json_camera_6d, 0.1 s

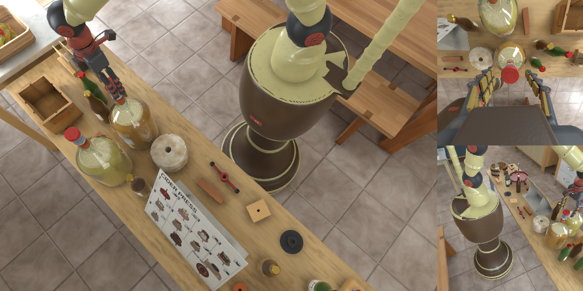R -362 -201 929, 0 37 93, -74 -62 25, 76. Base. Camera 1191, 0 -36 -93
{"arm": {"position": [-0.362, -0.201, 0.929], "rotation": [-0.671, 0.691, -0.268, -0.742, -0.623, 0.247], "gripper": 0.076}, "base": [0.000, 0.000, 0.000]}

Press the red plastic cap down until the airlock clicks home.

{"arm": {"position": [-0.362, -0.204, 0.921], "rotation": [-0.671, 0.691, -0.269, -0.742, -0.624, 0.247], "gripper": 0.076}, "base": [0.000, 0.000, 0.000]}
